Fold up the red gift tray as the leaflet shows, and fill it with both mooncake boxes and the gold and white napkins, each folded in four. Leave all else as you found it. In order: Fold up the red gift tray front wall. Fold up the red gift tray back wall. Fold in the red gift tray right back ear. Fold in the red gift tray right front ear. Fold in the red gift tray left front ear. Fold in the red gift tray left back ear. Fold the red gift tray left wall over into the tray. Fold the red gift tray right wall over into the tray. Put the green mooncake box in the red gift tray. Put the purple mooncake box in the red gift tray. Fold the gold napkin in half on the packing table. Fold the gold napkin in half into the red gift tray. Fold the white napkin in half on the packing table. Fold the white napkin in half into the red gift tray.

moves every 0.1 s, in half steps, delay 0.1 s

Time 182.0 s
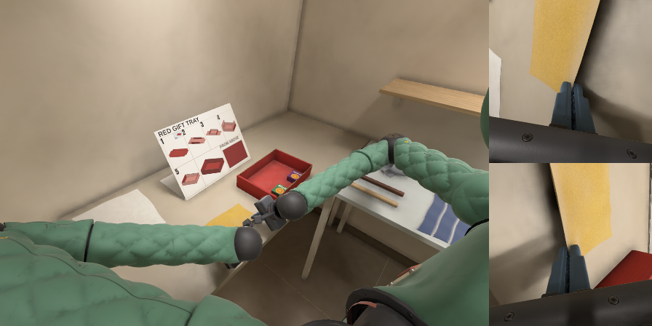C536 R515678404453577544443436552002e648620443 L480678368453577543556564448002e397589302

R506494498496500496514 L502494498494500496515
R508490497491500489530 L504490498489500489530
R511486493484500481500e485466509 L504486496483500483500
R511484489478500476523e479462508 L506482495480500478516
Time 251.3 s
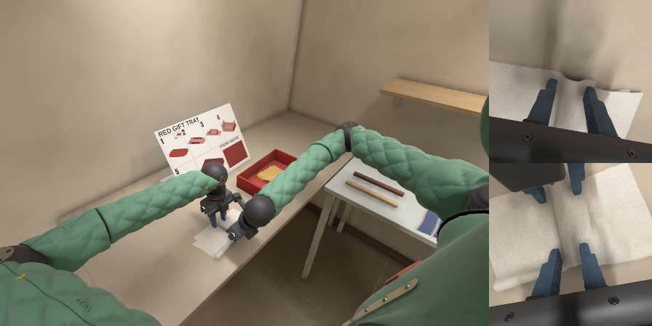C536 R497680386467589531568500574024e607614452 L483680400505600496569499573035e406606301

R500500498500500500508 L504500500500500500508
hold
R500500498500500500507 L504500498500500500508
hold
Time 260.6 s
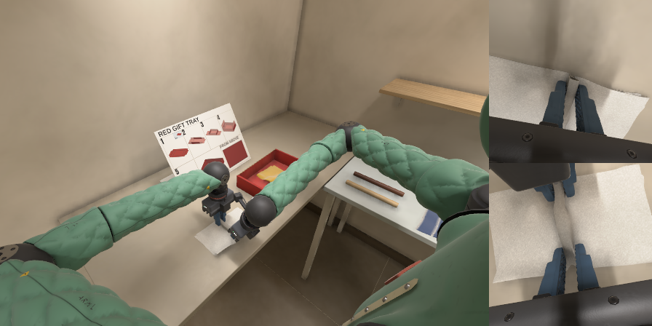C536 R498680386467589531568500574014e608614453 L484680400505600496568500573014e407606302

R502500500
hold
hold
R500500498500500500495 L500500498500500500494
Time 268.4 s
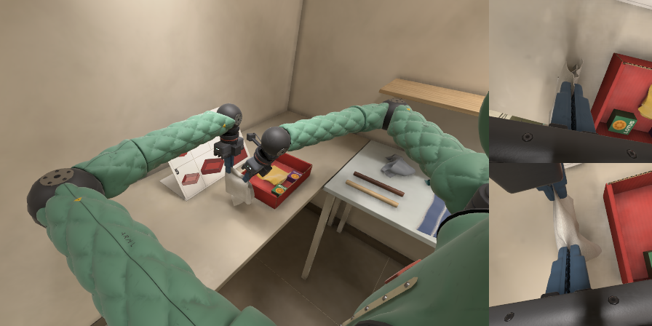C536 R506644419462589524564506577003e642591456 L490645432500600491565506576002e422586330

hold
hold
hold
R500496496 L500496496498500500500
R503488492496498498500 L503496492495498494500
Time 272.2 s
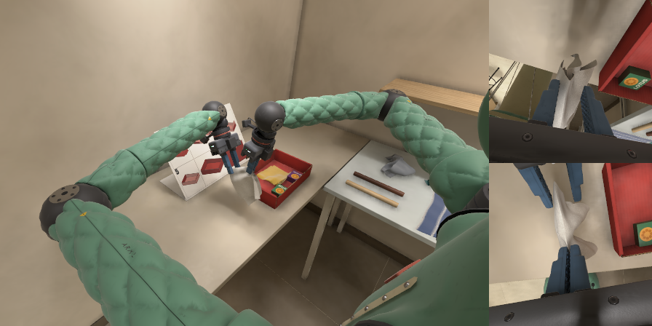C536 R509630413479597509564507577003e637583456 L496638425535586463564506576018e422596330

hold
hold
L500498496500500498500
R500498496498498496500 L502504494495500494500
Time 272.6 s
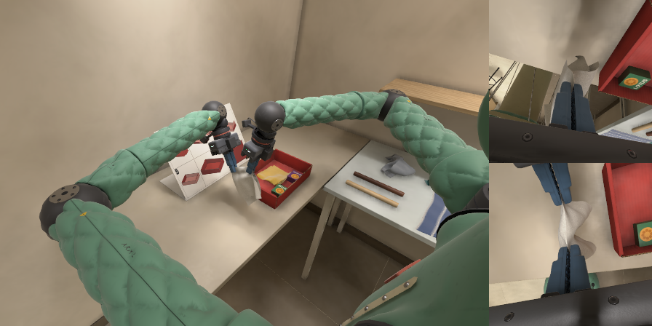C536 R509631413479597509564507577003e636583456 L496638425535586463564506576002e422596330

R500498496495498494500 L507512491489498487500
R498498498495500494500 L509518489485498483500
R500496498495500494500 L509518487486498481500
R500496496495500492500 L511514487486498481500
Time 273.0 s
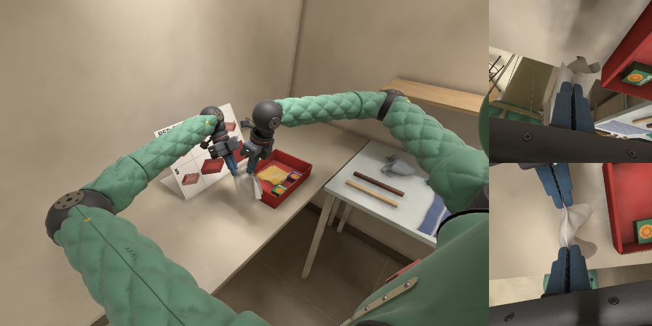C536 R509631413482598506564507577003e635583456 L497642423544579457564506577002e423600330

R500496496493500491500 L513514485485498483500
R500496498495500492500 L513512485485498483500
R500496498495498494500e490502501 L513512485485498483500
R500498496495498494500 L513510485486500481500
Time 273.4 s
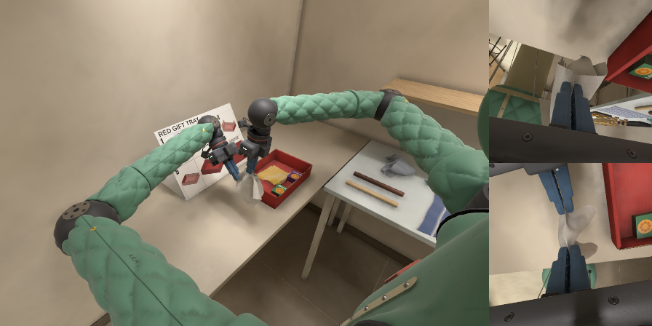C536 R509631413488599501564507577003e633583456 L500645421554568450564506577002e424607330

R500498496495500494500 L513510485485500483500
R498496498496500496500 L509506489491500489500
R498496498498500498500
L500498496500500500500
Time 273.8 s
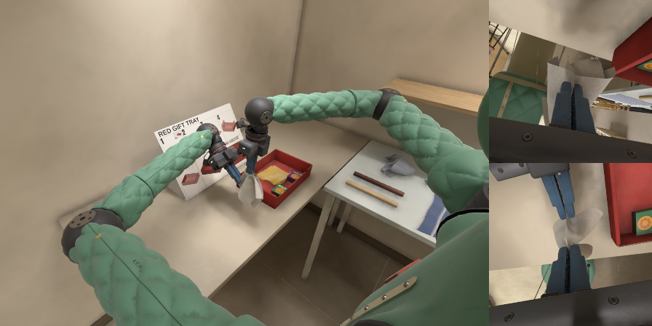C536 R509631413492600497563507577003e632582456 L502647419560558445564506576002e425614330

L500498496
hold
hold
hold
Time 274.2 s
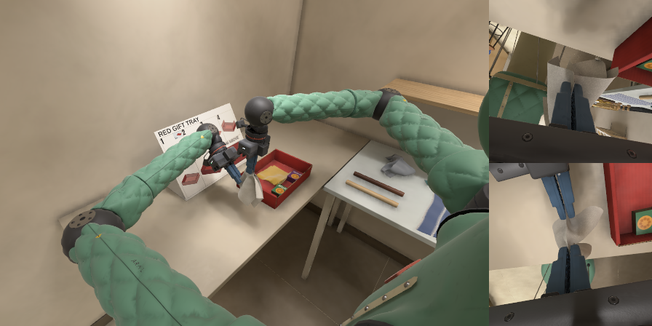C536 R509631413492600497564507577003e632582456 L502647419560558445564506577002e425614330

hold
hold
hold
hold
hold
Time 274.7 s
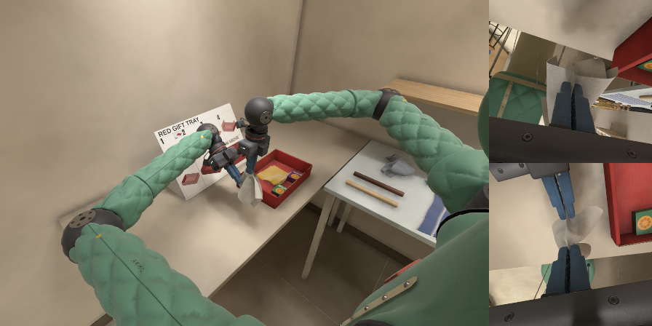C536 R509631413492600497564507577003e632582456 L502647419560558445564506577002e425614330

hold
R496482478506500504500 L489478485509500511500
R493468461509502511500 L480456474520502522500
R490456449511502515500 L473438468526502530500
R492456449511500515500 L477440466526502530500
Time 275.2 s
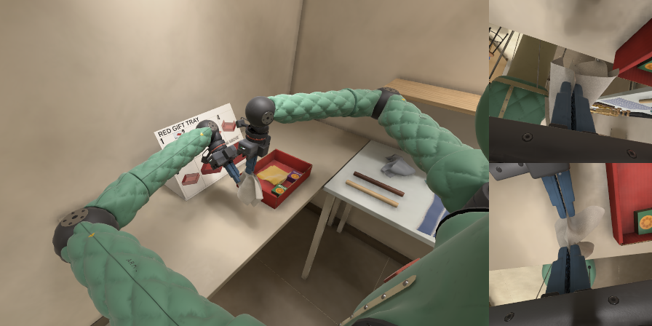C536 R508628410489599501564507577003e631581456 L500643417555565449564506577002e422609327

R492460451511500513500 L477440468524502528500
R492462455511502513500e478478498 L479442468524504528500
R492460455511502513500 L479438468524504530500
R492460453511500513500 L481438464524504530500
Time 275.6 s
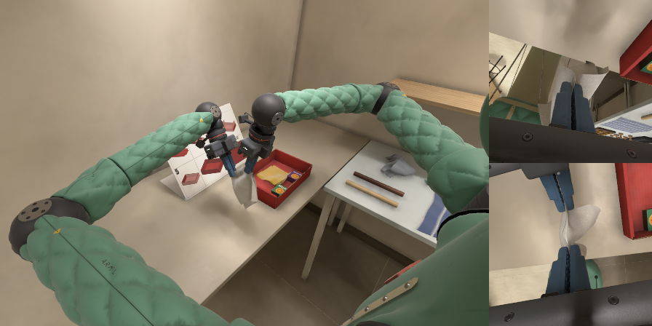C536 R507620401479597509564507577003e627576456 L495631411539584461564506577002e415595320

R492462451511500513500 L483434462524502528500
R492460451511502513500 L485432461524502528500
R492462451511502513500 L487434461522502528500
R492462453511502513500 L485432459524504530500
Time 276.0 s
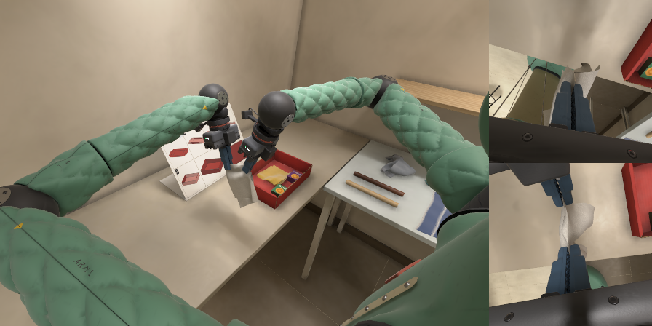C536 R505613391470594516564507577003e622570455 L492619404520595476564506576002e411581313

R492462453511500513500 L487430459524504530500
R494464455511500513534 L491434459522502528500
R496474470 L496458474515500517500
L499484490
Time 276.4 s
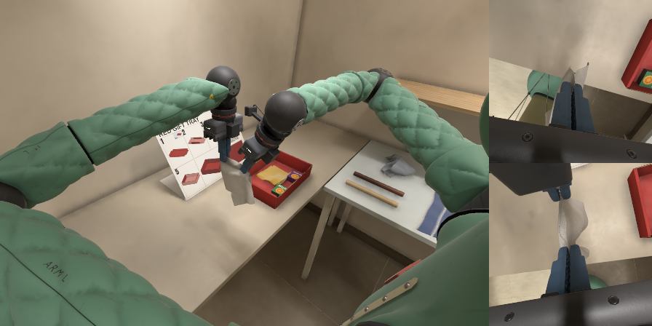C536 R503605382462589524564507577003e615565454 L489605396499600492564506576002e409568305

hold
R504500502500500500500
R527492510502496496500e534500503 L502498498
R554484521505490490504e562496503
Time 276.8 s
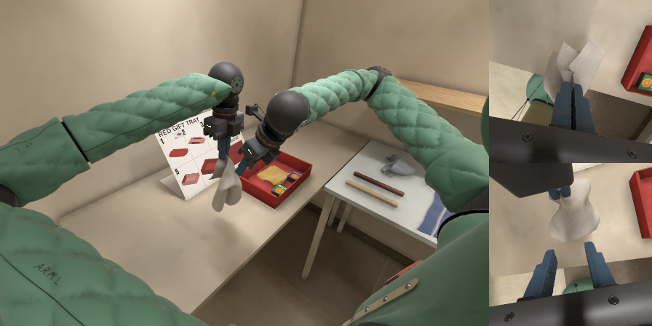C536 R503605381461589525563506577037e614564454 L489604395497600495564506576002e408567304

R570482526505486486500e578496502
R572482528505486486500
R568484530505488486500
R568484530505488486505
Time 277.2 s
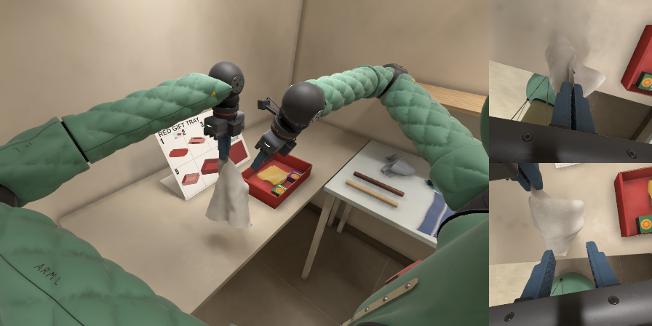C536 R515602386466591525557499582041e628561454 L489604394497600495564506576002e408567304

R566484528505486486500
R562484525505488486500
R539488515
R514494503502498496500
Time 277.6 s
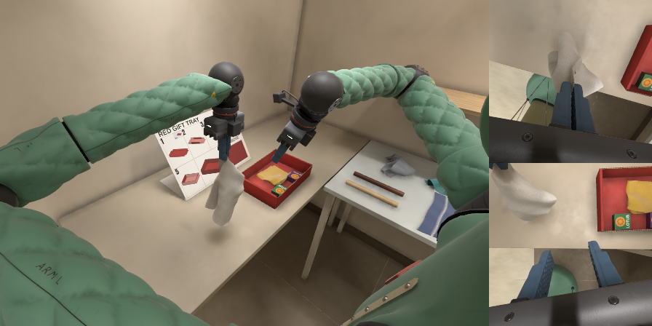C536 R529599393472593525549491587046e644562453 L489604395497600495564506576002e408567304

hold
hold
hold
hold
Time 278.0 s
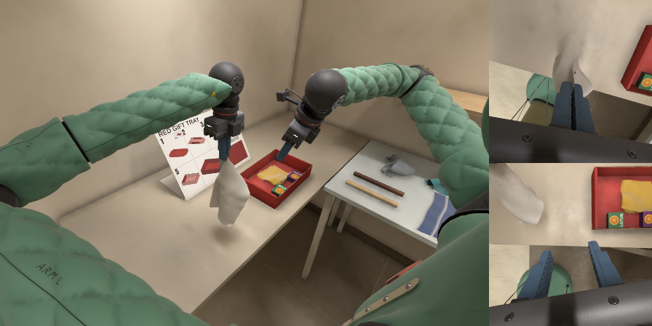C536 R531599394473593526548490587046e646561453 L489604395497600495564506576002e408567304

hold
hold
hold
hold
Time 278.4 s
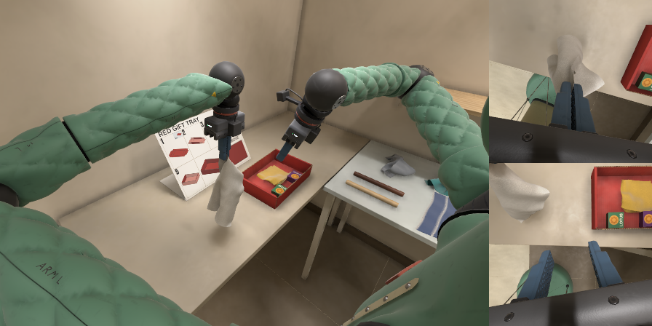C536 R531599394473593526548490587046e646561453 L489604395497600495564506576002e408567304

hold
hold
hold
hold
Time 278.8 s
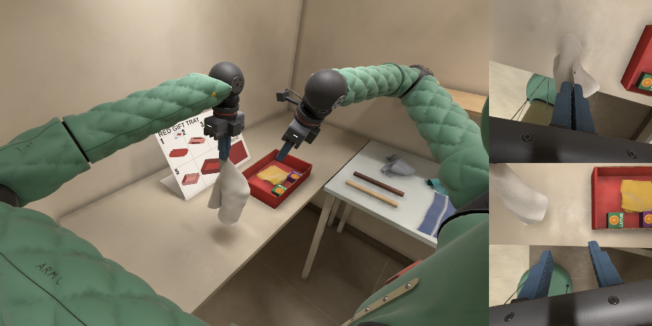C536 R531599394473593526548490587046e646561453 L489604395497600495564506576002e408567304

hold
hold
hold
hold
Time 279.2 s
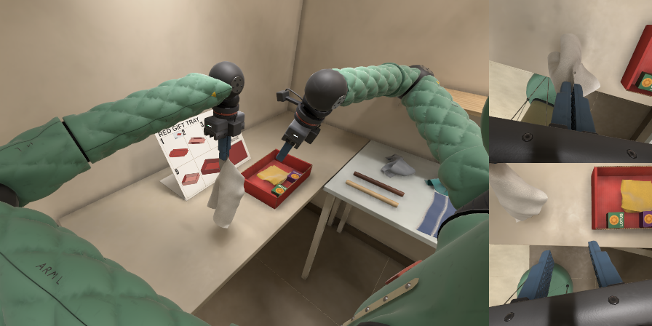C536 R531599394473593526548490587046e646561453 L489604395497600495564506576002e408567304

hold
hold
hold
hold
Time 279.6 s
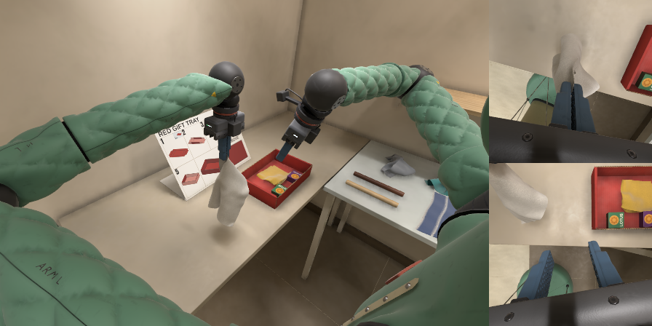C536 R531599394473593526548490587046e646561453 L489604395497600495564506576002e408567304

hold
hold
hold
hold
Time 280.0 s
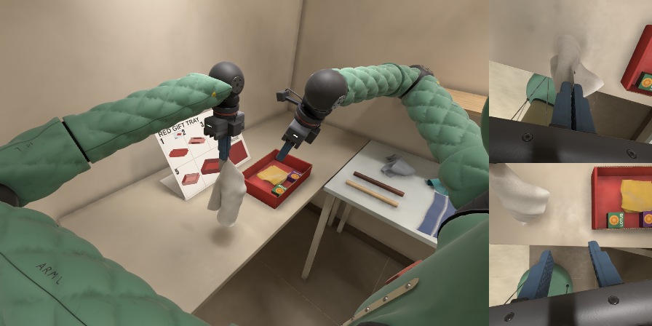C536 R531599394473593526548490587046e646561453 L489604395497600495564506576002e408567304

hold
hold
hold
hold
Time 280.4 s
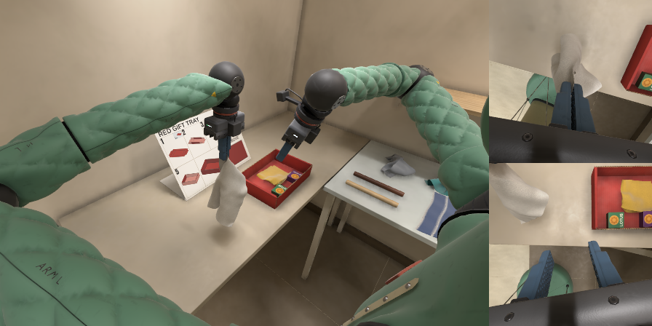C536 R531599394473593526548490587046e646561453 L489604395497600495564506576002e408567304

hold
hold
hold
hold
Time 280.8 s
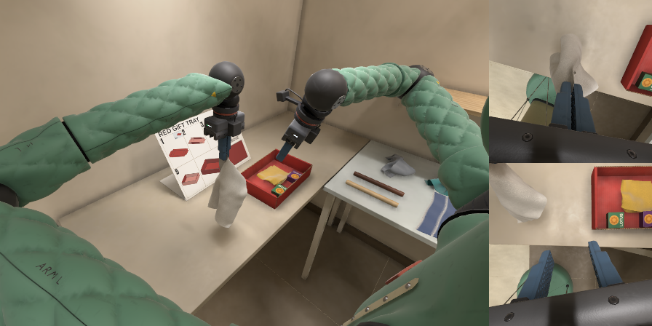C536 R531599394473593526548490587046e646561453 L489604395497600495564506576002e408567304

hold
hold
hold
hold
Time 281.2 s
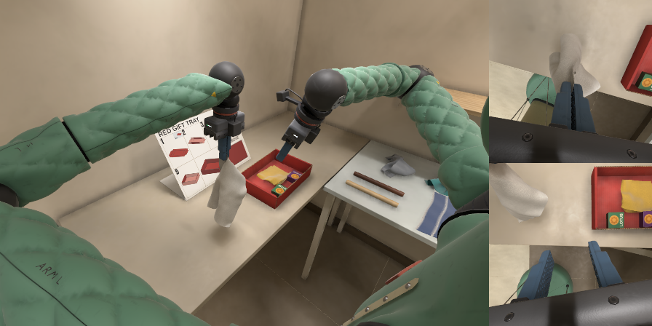C536 R531599394473593526548490587046e646561453 L489604395497600495564506576002e408567304

hold
hold
hold
hold
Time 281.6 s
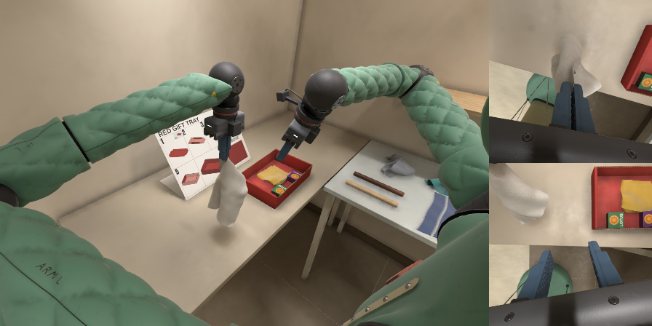C536 R531599394473593526548490587046e646561453 L489604395497600495564506576002e408567304

hold
hold
hold
hold
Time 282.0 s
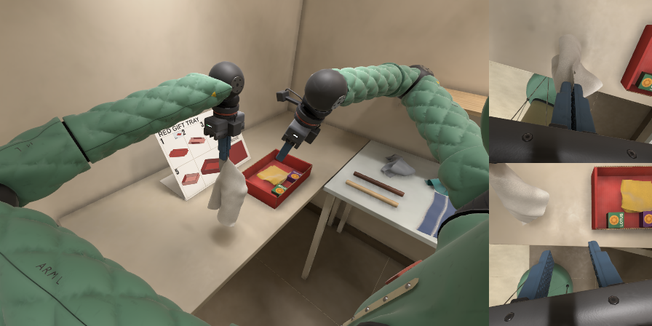C536 R531599394473593526548490587046e646561453 L489604395497600495564506576002e408567304

hold
hold
hold
hold
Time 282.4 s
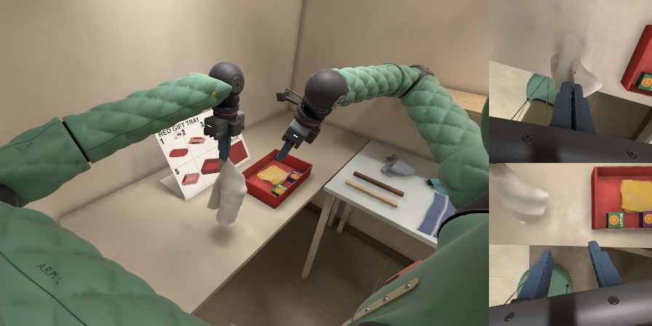C536 R531599394473593526548490587046e646561453 L489604395497600495564506576002e408567304

hold
hold
hold
hold
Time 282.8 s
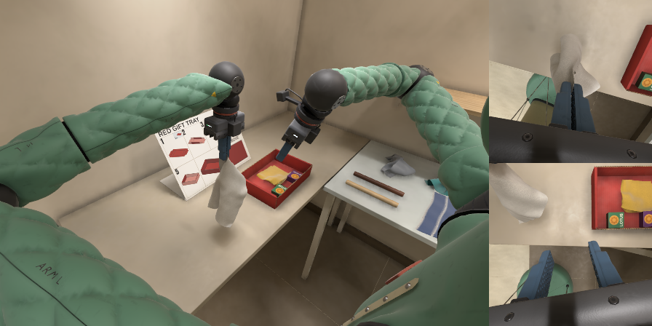C536 R531599394473593526548490587046e646561453 L489604395497600495564506576002e408567304

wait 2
R497506510498486496500 L475502516500502500500
R496516526499474492500e524528502 L451508534502504498500
R495522534499468490500e526528500 L438514547
R495520534499466490500 L438514549504502498500
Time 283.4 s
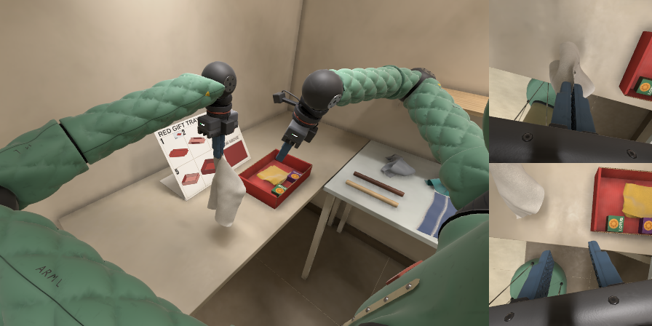C536 R531601398474594522537489592046e648564453 L483605399498600495565505575002e408568304

R497518532499466490500 L440514545504502498500
R498518530501468490500 L442514543504504498500
R498520530501468490500 L440514545504504498500e501516508
R496520530499468490500 L440514545504504498500
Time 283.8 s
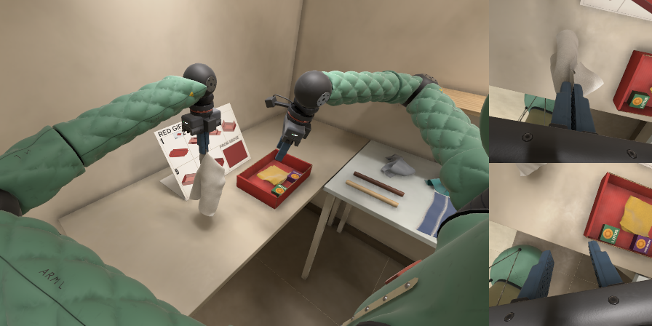C536 R530606405476596515513488598046e653568453 L471609410499600497567503574002e407572304

R497520532499466490500 L440518545506502498500
R497520532501468490500 L451530538508502501500
R497520532501468490500 L475546516510502505500
R495518532499468490500 L505562492511502509500
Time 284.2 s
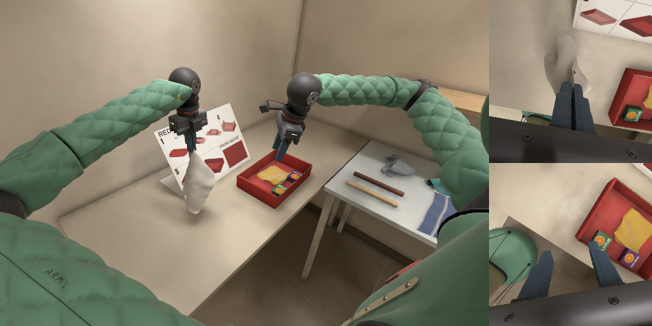C536 R530611412481598509489488599046e655572453 L460614419500600501568500573002e407574304

R497518532499468490500 L526564476511500511500
R497518532501468490500 L535560471509500511500
R497518534501466490500 L539556465509500511500
R495518534501468490500e484508503 L539550461509500509500
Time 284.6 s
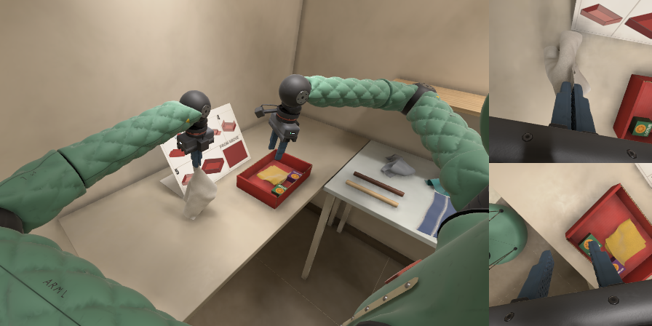C536 R529615419486599505466491594046e656576453 L465628415492599508568500573002e406580302

R497520534499468488500 L541550459509500509500e497524494
R497520532499468488500 L543548461509500509500e498520498
R497518534499466490500 L545548462509500509500
R497520534501468490500 L545548462509502509500
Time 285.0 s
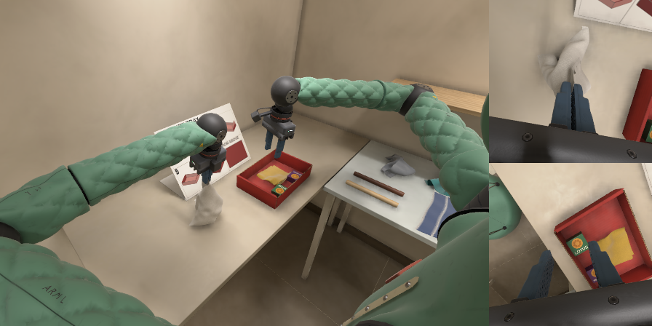C536 R528619427493600501444495583046e654577453 L473638407485598515568500573002e404584299

R497518534501468490500 L543546461507502509500
R498518530501470490500 L541546461507500509500
R499510518500480494500 L543546459509500509500
L543546459509500511500
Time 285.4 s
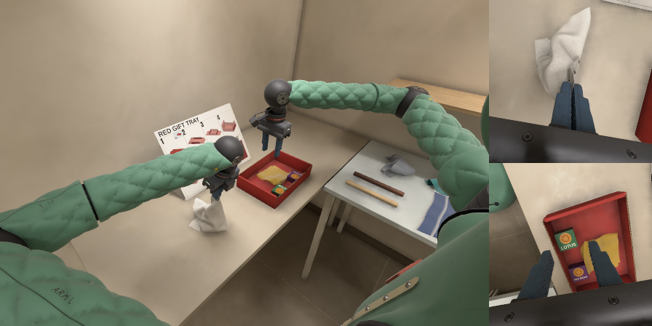C536 R528624434500600500427500569046e652579454 L482649400479596520569500573002e404589300

L546546458509500511500e507524517
L544548457507500509500
L542546457509500509500
L544546457509500509500
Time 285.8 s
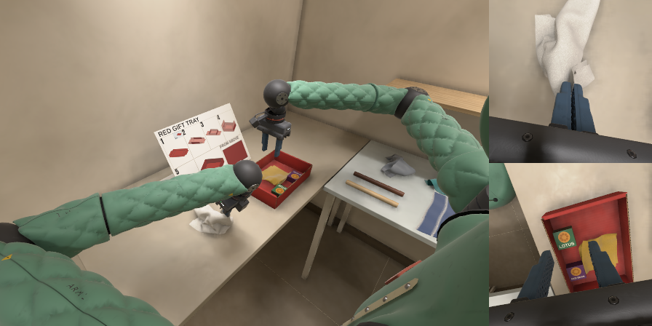C536 R528624434500600500426500568046e652580454 L491659391472592526569500573002e406593302

L546546458509500509500
L545544460507500509500
L546544456507500509500e521534532
L550542454505500506500
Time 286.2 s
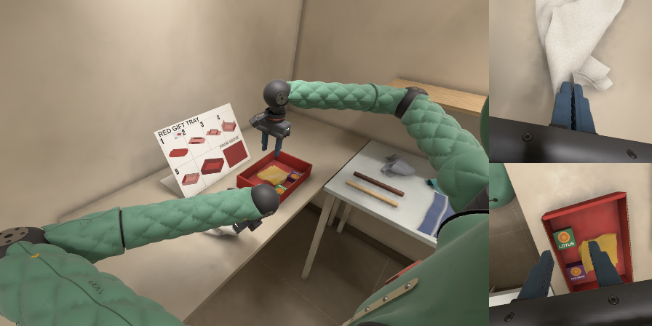C536 R528624435500600501426500568046e652580454 L500669383467589532569500573002e409601307

L550534452504500504500
L548530454
L531516468
hold
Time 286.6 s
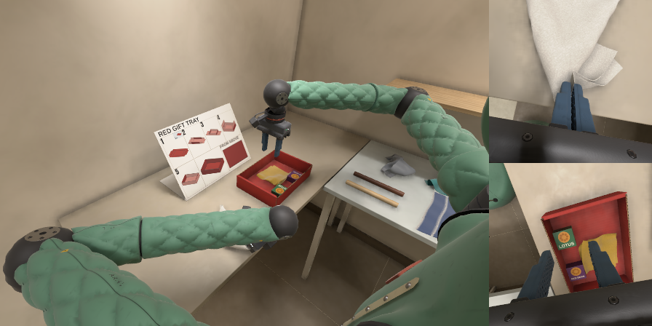C536 R528624435500600501426500568046e652579454 L510676374464587534568500573002e413609313

hold
L500498498
hold
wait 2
L502498498
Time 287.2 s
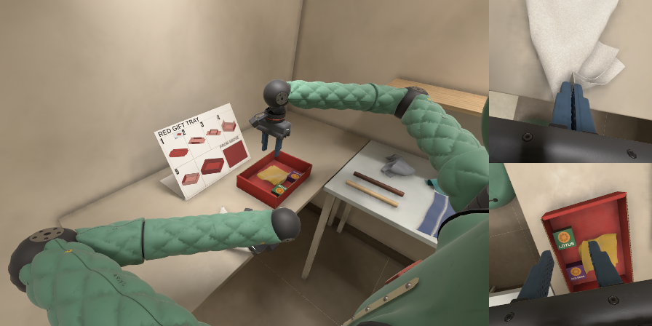C536 R528624435500600501426500568046e652579454 L511676374464587534568500573002e414610314

hold
hold
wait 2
L500498496500500500522
hold
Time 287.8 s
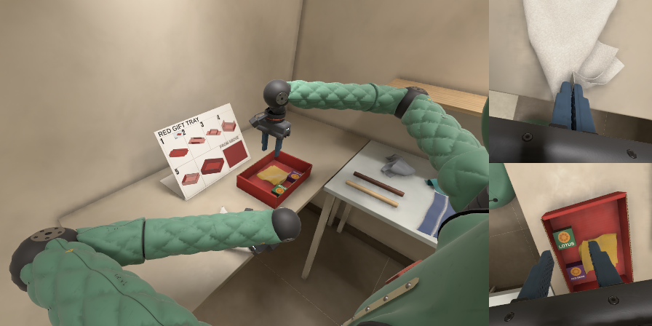C536 R528624435500600501426500568046e652579454 L511676374464587534568500573002e414610314

hold
hold
hold
hold
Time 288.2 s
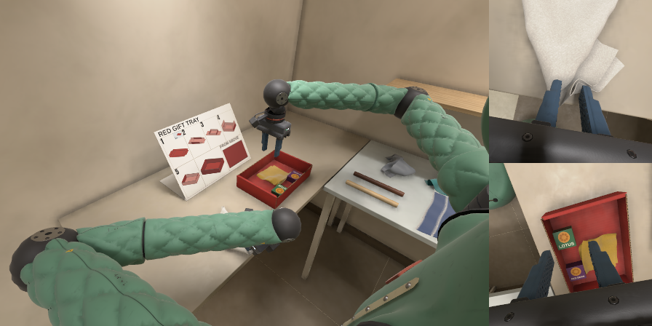C536 R528624435500600501426500568046e652579454 L511677374464587533568500573024e414610314

L502490496502500500506
L507476491e500484504
L507452483496500496504
L502426478487502487500
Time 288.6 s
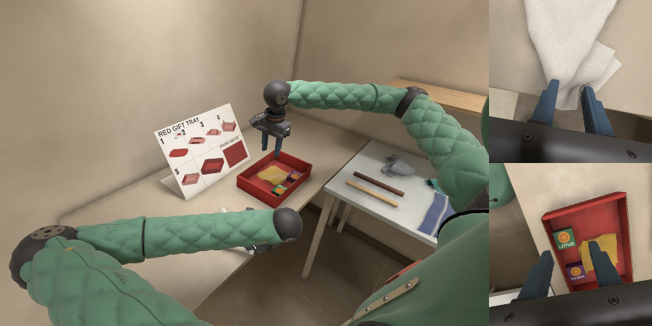C536 R528624435500600501426500568046e652579454 L512674373464587534569500573034e414609315

R497506486500506500503 L486420477481508482500
R491524463500518500500 L468432475479516484500
R486540447500526500500 L454454476481524488503
R485544441500528500495 L448470478483528491500e457460410
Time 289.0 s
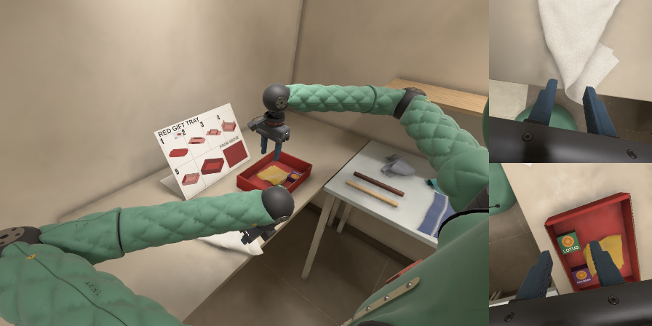C536 R527627430500600500432500573049e650580454 L508660368476594524574502567037e408600306

R485544441500528500500 L446480479485530491500
R487540441500530500500 L445482481487530493500
R487542441500530500500e459520505 L446482479487532493500
R487542441500530500500 L446482479487532493500
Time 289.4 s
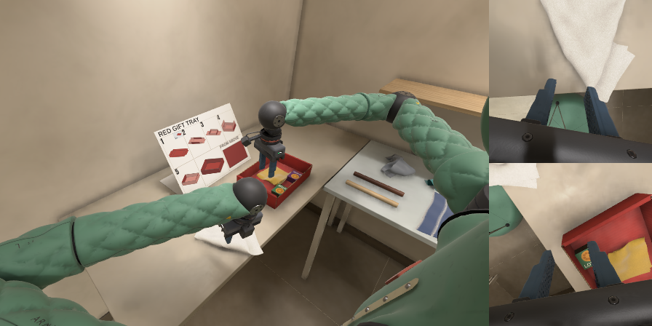C536 R524637419500600501449500586044e645584455 L497656365486597518587503549037e401593288

R487542441500528500500 L446482479485532493505
R485544439500530500500 L444482477484532495500
R485540441500528500497 L446482479486530495500
R485542441500528500507e450526502 L446482479487530493497
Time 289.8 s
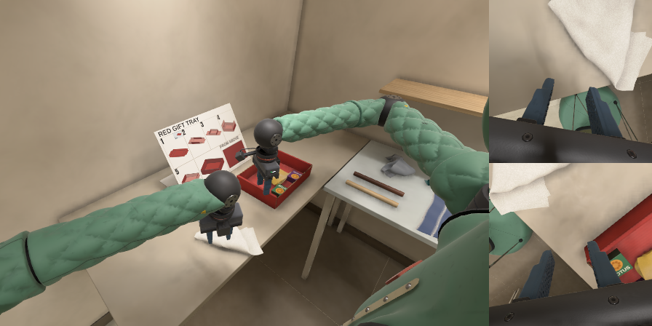C536 R521646407501600501468500595044e637588456 L485652360494599510596503528042e397589272

R487542441500530500500e454524502 L446480479485532493500
R487540443500530500500 L446480477485532493500e494488451
R492530453500522502500 L457484482488524495508e499488468
R496514476500510502500 L479492490494512498500
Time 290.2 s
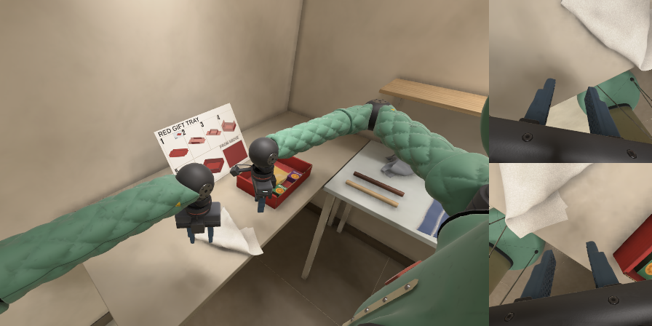C536 R518655395501600501488500599041e627593456 L474649356500600501600499506039e395587260

R502504494
hold
hold
hold
